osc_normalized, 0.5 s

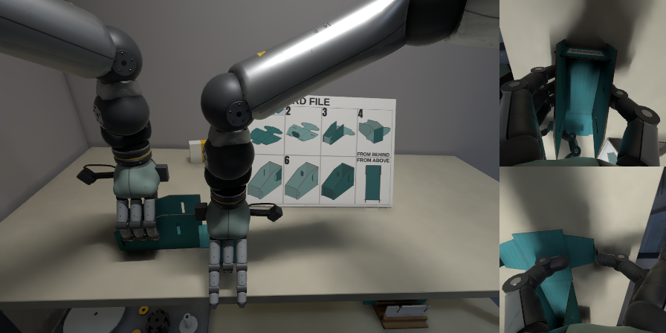R 452 70 14, 3 -1 -100, -97 22 -3, 34, tips 0 -27 129, 23 103 129, 0 25 131, -23 102 129. L 542 220 55, -1 0 -100, 98 -19 0, 59, tips 0 38 144, 23 -38 147, 0 -38 147, -23 -39 147. Base. Camera 149 141 409, 81 -28 -52, -30 -95 6

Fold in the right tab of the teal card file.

[0.020, -0.005, -0.003, 0.000, 0.000, 0.000, 0.44, 0.000, 0.000, 0.000, 0.000, 0.000, 0.000, 0.000, 0.010, -0.002, 0.000, 0.000, 0.000, 0.000, 0.000, 0.000, 0.000, 0.000, 0.000, 0.30, 0.000, 0.000, 0.000, 0.000, 0.000, 0.000, 0.000, 0.000, 0.000, 0.000, 0.000, 0.000, 0.000, 0.000, 0.000]
